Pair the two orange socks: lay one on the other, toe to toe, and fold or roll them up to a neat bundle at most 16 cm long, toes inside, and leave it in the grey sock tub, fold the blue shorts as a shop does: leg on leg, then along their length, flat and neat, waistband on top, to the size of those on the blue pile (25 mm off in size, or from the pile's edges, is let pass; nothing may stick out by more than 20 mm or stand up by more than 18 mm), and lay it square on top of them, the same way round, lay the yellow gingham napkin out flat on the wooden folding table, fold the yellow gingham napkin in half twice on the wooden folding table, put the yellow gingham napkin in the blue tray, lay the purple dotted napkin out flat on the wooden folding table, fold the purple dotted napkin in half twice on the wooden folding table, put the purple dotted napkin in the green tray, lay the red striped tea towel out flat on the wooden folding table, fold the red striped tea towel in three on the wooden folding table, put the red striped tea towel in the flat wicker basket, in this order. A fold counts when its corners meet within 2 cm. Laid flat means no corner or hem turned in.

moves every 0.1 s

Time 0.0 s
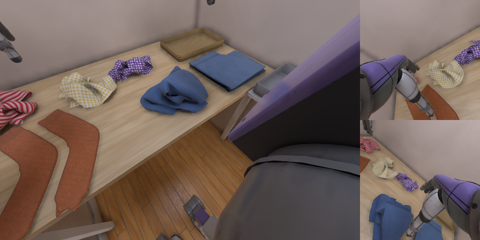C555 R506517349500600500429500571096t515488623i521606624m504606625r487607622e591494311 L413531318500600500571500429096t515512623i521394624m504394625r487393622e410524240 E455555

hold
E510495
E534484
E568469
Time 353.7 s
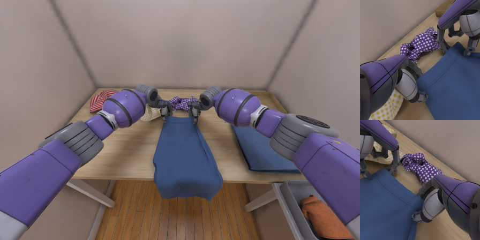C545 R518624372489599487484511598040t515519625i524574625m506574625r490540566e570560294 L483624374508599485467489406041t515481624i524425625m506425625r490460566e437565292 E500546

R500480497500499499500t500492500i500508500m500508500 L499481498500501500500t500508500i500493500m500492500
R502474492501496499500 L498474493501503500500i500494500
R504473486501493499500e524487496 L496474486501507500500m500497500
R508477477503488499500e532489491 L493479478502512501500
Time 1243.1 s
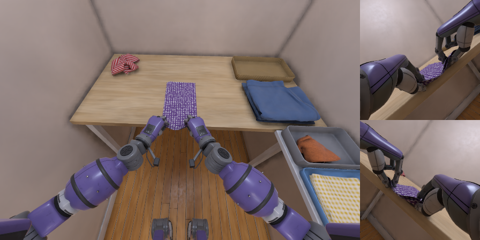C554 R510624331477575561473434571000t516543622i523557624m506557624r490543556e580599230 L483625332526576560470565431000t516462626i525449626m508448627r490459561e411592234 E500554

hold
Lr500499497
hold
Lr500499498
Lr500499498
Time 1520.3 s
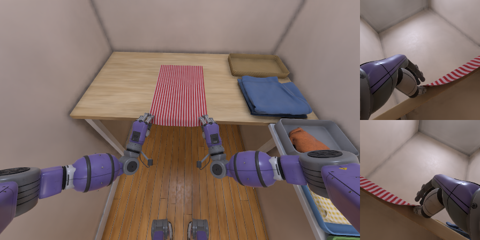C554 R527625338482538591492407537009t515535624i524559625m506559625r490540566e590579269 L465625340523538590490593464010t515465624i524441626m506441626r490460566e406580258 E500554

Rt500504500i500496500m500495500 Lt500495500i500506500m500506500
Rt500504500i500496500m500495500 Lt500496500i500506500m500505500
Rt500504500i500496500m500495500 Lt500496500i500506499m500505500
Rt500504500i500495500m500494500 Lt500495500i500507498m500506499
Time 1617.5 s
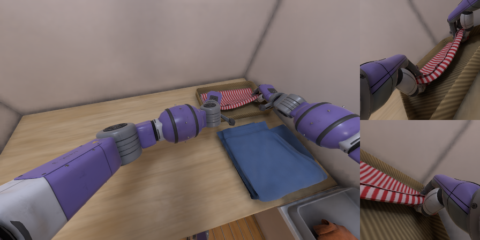C554 R598620372501591541503459591000t516540623i521555625m504555625r488550621e610562260 L543620358512591540474541413000t516460623i524445624m506445624r490457556e462576286 E500554

R501502494 L501503495
R501502494 L501502494
R502502494 L501501494
R501502494 L501501494
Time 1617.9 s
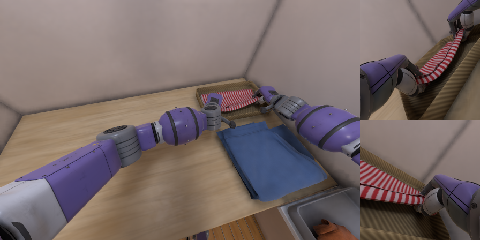C554 R599620369501591541503459591000t516540623i521555625m504555625r488550621e611562258 L543620356512591540474541413000t516460623i524445624m506445624r490457556e462577285 E500554

R501501495 L501502495
R501500497
L500501499
hold
L500500499
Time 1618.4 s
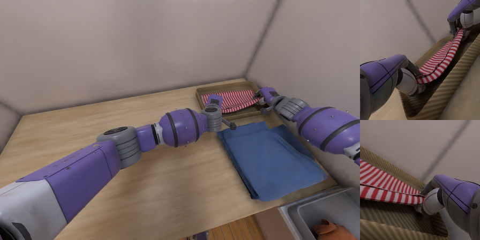C554 R599621368501591541503459591000t516540623i521555625m504555625r488550621e612562257 L543621354512591540474541413000t516460623i524445624m506445624r490457556e462578284 E500554

hold
hold
R500498503 L499497502
R499495506501500500500 L499494505501500499500
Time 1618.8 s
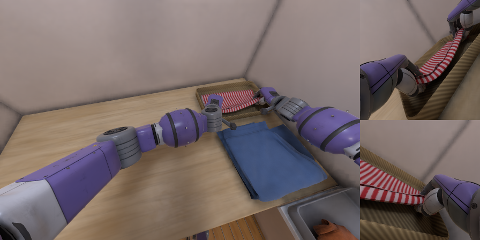C554 R599620368501591541503459591000t516540623i521555625m504555625r488550621e612562257 L543620355511591540474541413000t516460623i524445624m506445624r490457556e462578284 E500554

R499491509503500500500 L499489508502500499500
R499489512504500500500 L498487509503500499500
R498488513504500500500 L498485510504500499500
R497488512504500499500 L497486511504500499500
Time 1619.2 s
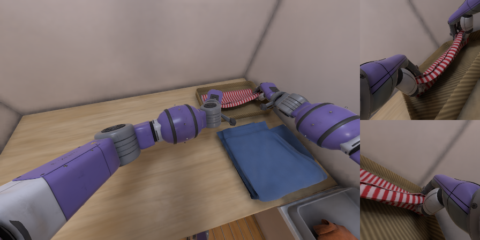C554 R598616373501589546503454589000t515540623i521555625m504555625r488550621e611563259 L543615358513589544475545415000t516460623i524445624m506445624r490457556e461577286 E500554

R497487511504500499500 L497486511504500499500
R498487511504500500500 L497486510504500499500e496493506
R498487511504500500500 L497485510504500499500
R498487511504500500500 L497485511504500499500
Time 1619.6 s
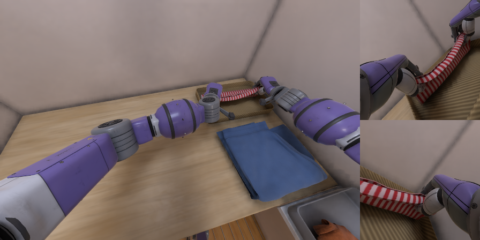C554 R597610378501586551502449586000t515540623i521555625m504555625r488550621e609563261 L541609363514586549475551417000t516460623i524445624m506445624r490457556e459574288 E500554

R497488511504500500500 L497486511503500499500
R497488510504500500500 L497486511503500499500
R497488510503500500500 L497486511504500499500
R498488511503500500500 L497486511504500499500
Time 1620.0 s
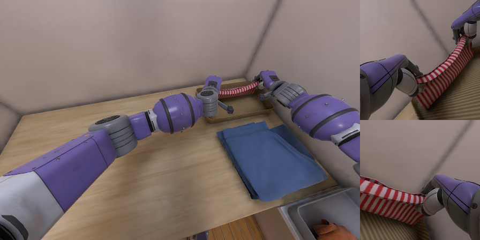C554 R596605383501583555502445583000t515540623i521555625m504555625r488550621e607564264 L540602368516583553476555420000t516460623i524445624m506445624r490457556e459572289 E500554

R497488511503500500500 L497487511503500499500
R497488511504500500500 L496487512503500499500
R497489512 L496488513503500499500
R497490513503501499500 L496489514503500499500
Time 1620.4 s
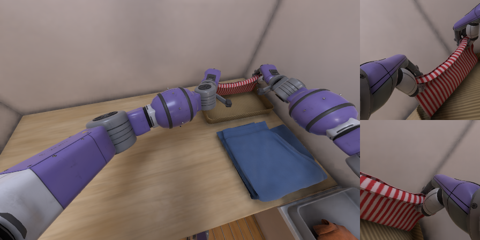C554 R595600388501581559502441581000t515540623i521555625m504555625r488550621e605563267 L539597373517581557477559423000t516460623i524445624m506445624r490457556e458570291 E500554

R496492514 L497491514
R496494515502500500500 L497493515502500499500e501491505
R496497515 L496496515
R497500514501500500500 L496500514
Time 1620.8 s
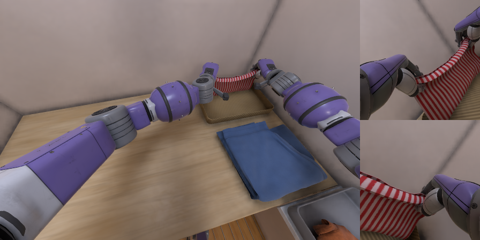C554 R593597394501579561502439579000t515540623i521555625m504555625r488550621e601563273 L537594380517579559478561424000t516460623i524445624m506445624r490457556e459567293 E500554

R497503511 L497502511
R498504508 L498503507
L499502503
hold
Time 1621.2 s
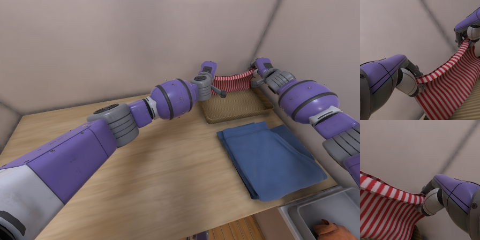C554 R592598398502579561502439579000t515540623i521555625m504555625r488550621e598563276 L536595383518579559478561424000t516460623i524445624m506445624r490457556e460566293 E500554

R500501500 L500500500
hold
hold
hold
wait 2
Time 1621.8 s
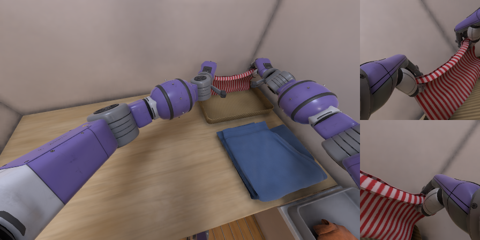C554 R592599398502579561502439579000t515540623i521555625m504555625r488550621e597563276 L536595383518579559478562424000t516460623i524445624m506445624r490457556e460566293 E500554

R501502499 L500502499
R501504498 L500505498
R501506497 L501507497
R501506496 L501508496
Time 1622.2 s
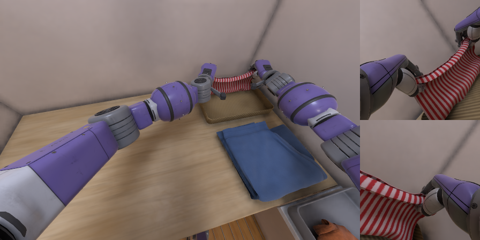C554 R592600397502579561502439579000t515540623i521555625m504555625r488550621e597564275 L537597382518579559478562424000t516460623i524445624m506445624r490457556e461567292 E500554

R501507495499500500500 L501508494499500501500
R502507494 L502508492
R502506494498500500500 L502507492498500501500
R502506494498500500500 L501507493
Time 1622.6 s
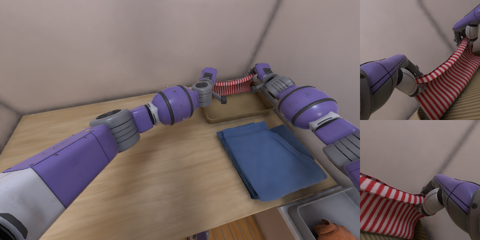C554 R593603394502580560502440580000t515540623i521555625m504555625r488550621e598565274 L537601379517580557477560423000t516460623i524445624m506445624r490457556e461569291 E500554

R502506494498500500500 L501506493498500500500
R502507494497500500500 L502507492498500500500
R502506494 L502507491497500501500
R502505494498500500500 L502507492
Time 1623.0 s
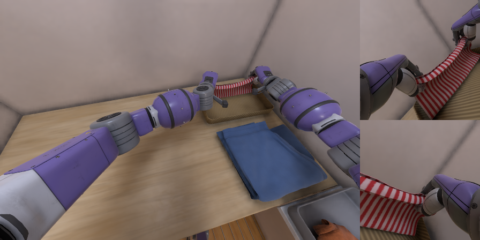C554 R594606392502582557502443582000t515540623i521555625m504555625r488550621e600565272 L538604376516582555476557421000t516460623i524445624m506445624r490457556e460571290 E500554

R502506493497500500500 L502506492498500501500
R502505494 L502506492498500501500
R502506494498500500500 L502507492497500501500
R501506494497500501500 L502508492e499500500
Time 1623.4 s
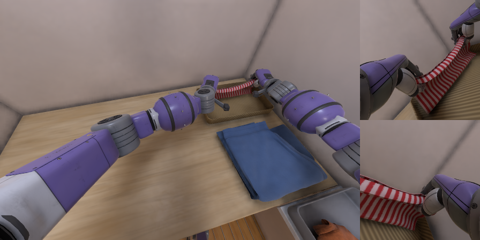C554 R594609389502584554502446584000t515540623i521555625m504555625r488550621e602565270 L539607372515584552476554419000t516460623i524445624m506445624r490457556e460572289 E500554

R501506494497500500500 L502507492498500501500e499500500
R502506495498500500500 L502507493497500501500
R502506494498500500500 L502507493497500500500
R502506494497500500500 L502507492497500500500
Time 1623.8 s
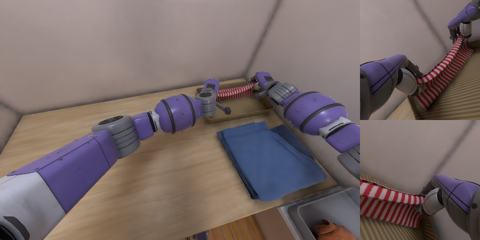C554 R595611386501586551503449586000t515540623i521555625m504555625r488550621e603564269 L540610369515586549476551418000t516460623i524445624m506445624r490457556e461572289 E500554

R502507494497500500500 L502507492498500501500
R502506494498500500500e504494499 L502507493498500501500
R502507494497500500500e504495499 L502507493497500501500i498507498
R502506495e503497499 L502507493497500501500
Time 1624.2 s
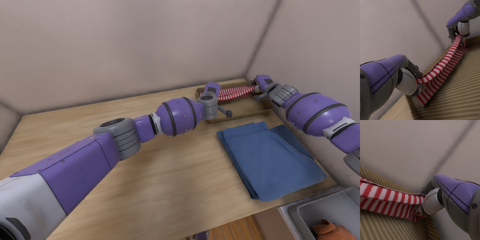C554 R596614384501588548503452588000t515540623i521555625m504555625r488550621e605562269 L541613366514588545475547416000t516460623i523445625m506445624r490457556e461573288 E500554

R501507494497500500500e503498498 L502508492498500501500
R501505495 L502507493498500501500m500506497
R501506495498500501500 L502508493498500501500t501487495
R502507495497500501500 L502508493498500501500
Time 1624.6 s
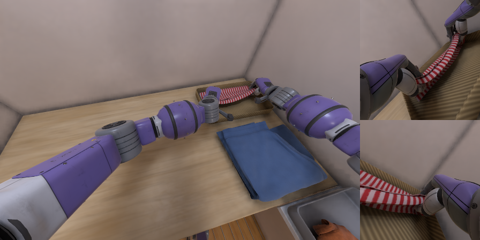C554 R596617381501589545503455589000t515540623i521555625m504555625r488550621e606562268 L542616362512589543474545414000t515460623i523445625m506445624r490457556e462575287 E500554

R502506495 L502508493498500500500
R502507494498500500500 L502507492498500500500
R502506494498500500500 L502507492498500501500e499500500
R502504494498500500500 L502506492498500501500e499497502
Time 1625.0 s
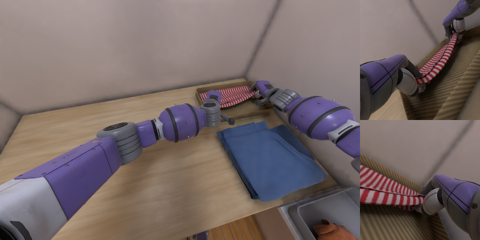C554 R597619379501591542503458591000t516540623i521555625m504555625r488550621e607562267 L543619359512591540474542413000t516460623i523445625m506445624r490457556e462576286 E500554

R501504495 L501504494i499508497e499496503
R501503496499500500500 L500503495499500500500e498497503
R500502498 L500502497
L500501499
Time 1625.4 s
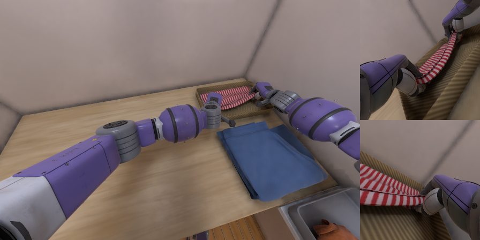C554 R597620377501591541503459591000t515540623i521555625m504555625r488550621e607561266 L543620357512591539474541413000t516460623i524445625m506445624r490457556e462575287 E500554

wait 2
R501500499 L500500499
R501500498
R502500496 L500500498
R501500495 L501500497
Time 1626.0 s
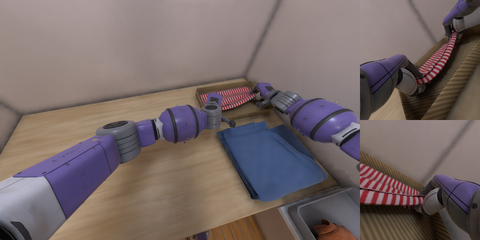C554 R598620376501591541503459591000t515540623i521555625m504555625r488550621e608561265 L543620356512591539474541413000t516460623i524445625m506445624r490457556e462575287 E500554

R501500495 L501500497
R501500496 L501500497
R501500496 L500500496
R501500496 L500500496
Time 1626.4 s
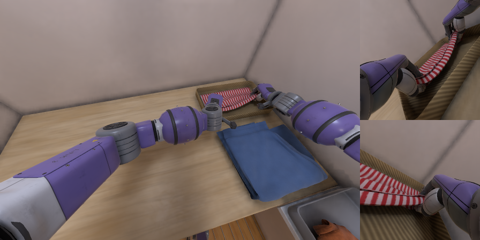C554 R598620374501591541503459591000t515540623i521555625m504555625r488550621e609562263 L544620355512591539474541413000t516460623i524445625m506445624r490457556e462575286 E500554

R502500496
R502500497 L500500499
L500500499
hold
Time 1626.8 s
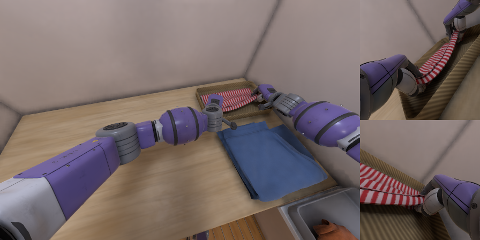C554 R598620373501591541503459591000t515540623i521555625m504555625r488550621e610561262 L544620354512591539474541413000t516460623i524445625m506445624r490457556e461576286 E500554

hold
R500497501 L499497501
R500494501501500500500 L499493503501500500500
R500489502503500500500 L498489505503500500500
R500487503504500499500 L497487506504500499500
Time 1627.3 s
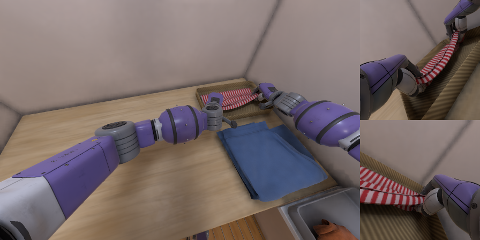C554 R598618374501590543503457590000t515540623i521555625m504555625r488550621e610561261 L543618355512590541474543413000t516460623i524445625m506445624r490457556e461575287 E500554

R499485503504500499500 L497485507504500499500
R499485504503500500500 L497485508503500499500
R499485505503500500500 L498485508503500499500
R499486506504500500500 L498486507503500499500e496493505
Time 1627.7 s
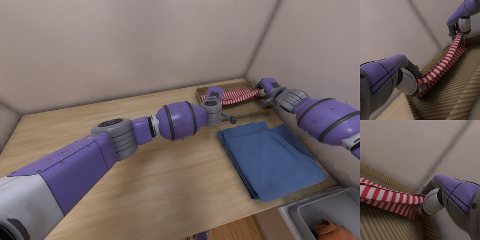C554 R598611375501588547503453588000t515540623i521555625m504555625r488550621e611561261 L542611359514588546475548416000t516460623i524445625m506445624r490457556e459574288 E500554

R499486506504500500500 L498485507503500499500
R499486506503500500500 L498485508503500499500
R499485506503500500500 L498485508503500499500
R499485506504500500500 L498485507504500499500
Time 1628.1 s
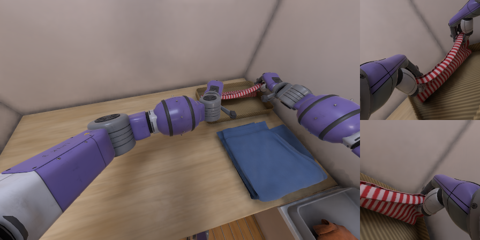C554 R597605378501586552503448586000t515540623i521555625m504555625r488550621e611561261 L542605362515586550476552418000t516460623i524445625m506445624r490457556e458571290 E500554

R498486505504500500500 L498485508504500499500
R498487505503500500500 L497486508503500499500
R498486507503500500500 L497486508503500499500
R498486508503500500500 L498486508503500499500
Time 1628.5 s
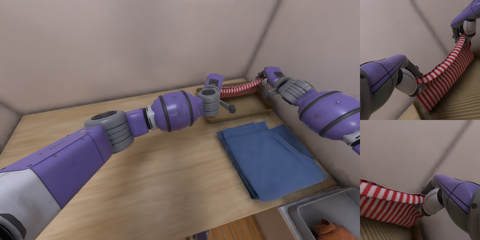C554 R596599381501583556503444583000t515540623i521555625m504555625r488550621e611560262 L541599366516583554477556421000t516460623i524445625m506445624r490457556e457570291 E500554

R498487508503500500500 L498485509503500499500e498492505
R498487508503500500500 L497485509503500499500e497491506
R498488508503500500500 L497487509503500500500
R498488509503500500500 L497488510503500500500
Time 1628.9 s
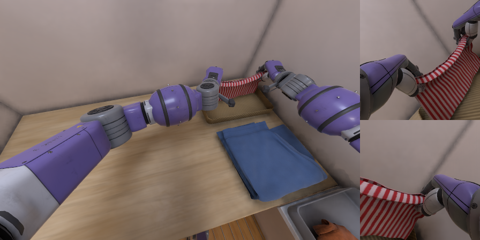C554 R595593384501580560503440580000t515540623i521555625m504555625r488550621e610560264 L540592370517580558477560423000t516460623i524445625m506445624r490457556e456567293 E500554

R497491511503500500500 L497491512502500499500
R497494513 L496494513
R496498515 L496497514
R496500516 L496500515
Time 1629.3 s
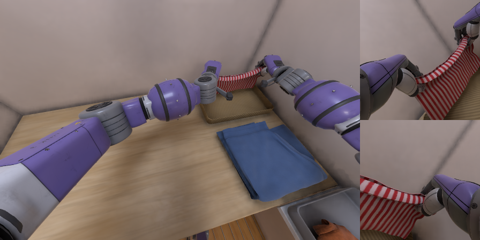C554 R594590390501579562503438579000t515540623i521555625m504555625r488550621e607560268 L538590375518579559478562424000t516460623i524445625m506445624r490457556e456565294 E500554

R496504516 L496503516
R497505514 L497505514
R497506511 L497505511
R498504507 L497504508
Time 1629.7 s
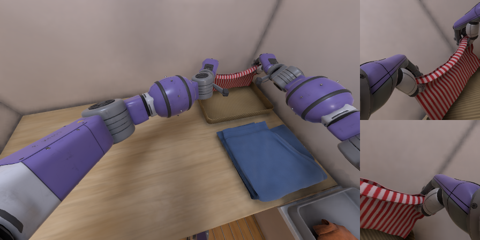C554 R593593396501579562503438579000t515540623i521555625m504555625r488550621e602560274 L537591382518579559478561424000t516460623i524445625m506445624r490457556e458564295 E500554

R499502503 L499502504
hold
L500500500
R500500500
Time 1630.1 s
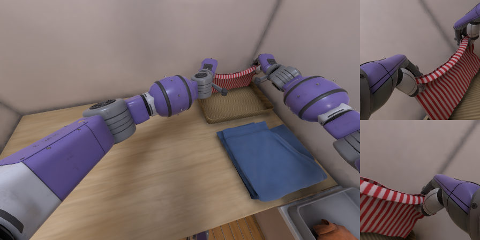C554 R592593397501579562503438579000t515540623i521555625m504555625r488550621e601560275 L536592383518579559478562424000t516460623i524445625m506445624r490457556e459564295 E500554

hold
hold
hold
hold
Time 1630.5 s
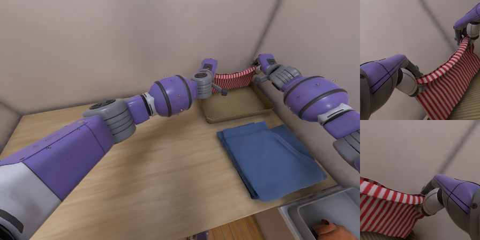C554 R592593397501579562503438579000t515540623i521555625m504555625r488550621e601561275 L536592383518579559478562424000t516460623i524445625m506445624r490457556e459564295 E500554

hold
hold
hold
hold
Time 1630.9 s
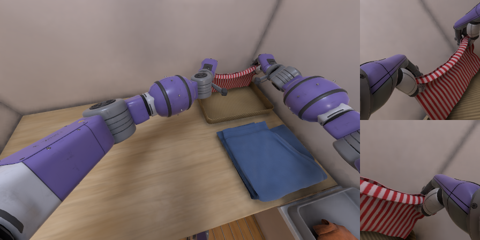C554 R592593397501579562503438579000t515540623i521555625m504555625r488550621e601561275 L536592383518579559478562424000t516460623i524445625m506445624r490457556e459564295 E500554

R501502499 L500502498
R501504497 L501504497
R502506495 L501506495
R502508494499500500500 L502507493
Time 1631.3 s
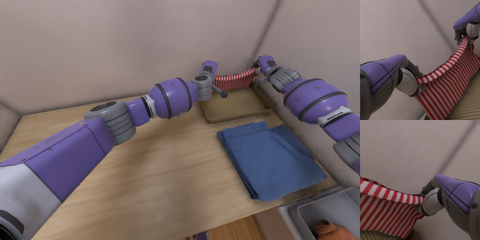C554 R593595395501579562503438579000t515540623i521555625m504555625r488550621e601562274 L537594381518579559478562424000t516460623i524445625m506445624r490457556e459565294 E500554

R502509493 L502508493499500501500e499501499
R502508493498500500500 L502509494498500501500
R502509493 L502509494
R502509493499500500500 L502509493499500500500
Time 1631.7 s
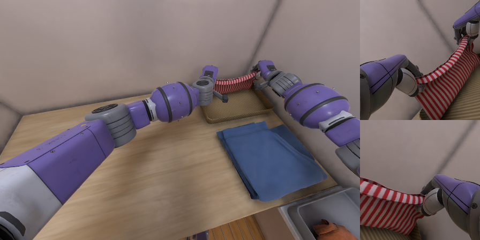C554 R594599392501580560503440580000t515540623i521555625m504555625r488550621e602563271 L538598378517580558477560423000t516460623i524445625m506445624r490457556e459566293 E500554

R502508493498500500500 L502508492498500500500
R502508493 L502508493498500501500
R502508493498500500500 L502508493498500501500
R502508493498500500500 L502508493498500501500
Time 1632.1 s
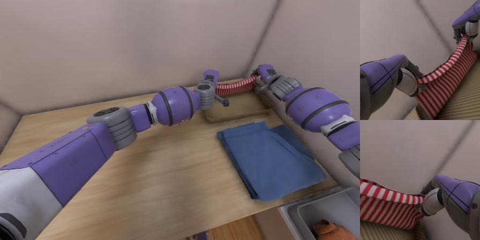C554 R594602389501582558503442582000t515540623i521555625m504555625r488550621e603564269 L538601375516582555477558422000t516460623i524445625m506445624r490457556e459568292 E500554

R502508493498500500500 L502508492498500501500
R501508493498500500500 L502508492498500500500
R502507493497500500500 L502508492498500500500
R502507493497500500500 L502508493497500501500
